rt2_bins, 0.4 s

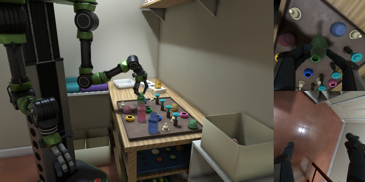R 471 -320 855, 66 -17 -73, 71 -18 68, 126, tips 0 -75 146, 12 74 147, -12 74 147. L 359 410 916, 0 1 -100, 31 95 1, 33, tips 0 24 146, 12 -26 146, -12 -26 146. Base. Camera 994 -642 1350, -51 80 -32, 84 54 0

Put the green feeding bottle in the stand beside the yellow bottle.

0 128 128 128 128 128 128 0 128 128 128 128 128 128 128 128 128 128 128 128 128 128 128 222 128 122 126 128 131 127 128 131 127 128 128 128
